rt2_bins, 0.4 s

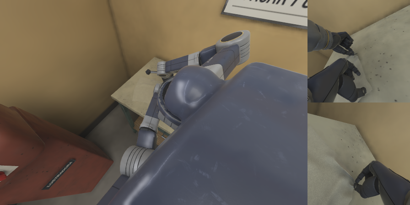R 302 -591 896, -17 -6 -98, 36 -93 0, 0, tips 16 39 123, 17 54 124, 7 45 63, -10 43 56, -22 42 51. L 243 -462 891, -4 -5 -100, -46 89 -3, 23, tips 15 -20 124, 15 -73 126, 7 -44 74, -10 -40 65, -21 -39 59. Camera 71 -64 1463, 31 -47 -83, -84 -55 0

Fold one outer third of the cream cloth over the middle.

0 128 128 128 128 128 128 255 128 128 128 128 128 128 128 128 128 128 128 128 128 128 128 126 126 126 133 121 126 186 128 128 128 128 128 128 128 128 128 128 128 128 128 128 128
